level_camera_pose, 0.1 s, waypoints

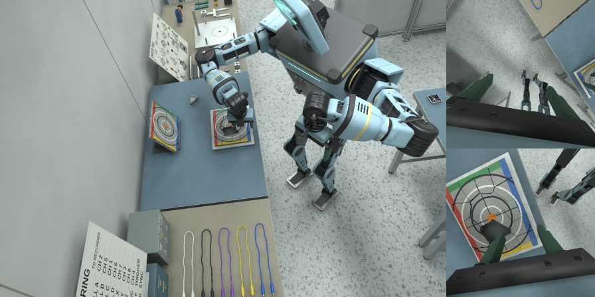R -92 1222 1003, 3 98 21, 99 0 -10, 66. L 159 986 685, 1 100 0, -65 0 76, 110. Base. Camera 2158, -12 80 58, 99 15 0
R477806501503598521599500490066 L540746421501600500435500576110 B500500500

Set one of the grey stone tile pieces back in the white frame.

R477807500507594533598500479066 L540746421500600500435500576110
